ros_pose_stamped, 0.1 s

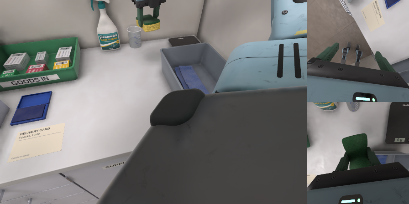R 515 -595 214, 18 -16 -97, -54 -84 3, 50. L 499 -3 273, 0 0 -100, 0 -100 0, 110. Camera 183 -67 450, 33 -57 -75, -86 -50 0
right_pose: {position: {x: 0.5154, y: -0.5954, z: 0.2136}, orientation: {x: 0.952, y: -0.280, z: 0.111, w: 0.049}}
right_gripper: {position: 0.0504}
left_pose: {position: {x: 0.4987, y: -0.0027, z: 0.2726}, orientation: {x: 1.000, y: 0.001, z: 0.000, w: 0.000}}
left_gripper: {position: 0.1100}

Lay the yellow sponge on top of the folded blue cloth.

right_pose: {position: {x: 0.4743, y: -0.6035, z: 0.2147}, orientation: {x: 0.948, y: -0.300, z: 0.092, w: 0.052}}
right_gripper: {position: 0.0492}
left_pose: {position: {x: 0.4988, y: -0.0026, z: 0.2722}, orientation: {x: 1.000, y: 0.001, z: 0.000, w: 0.000}}
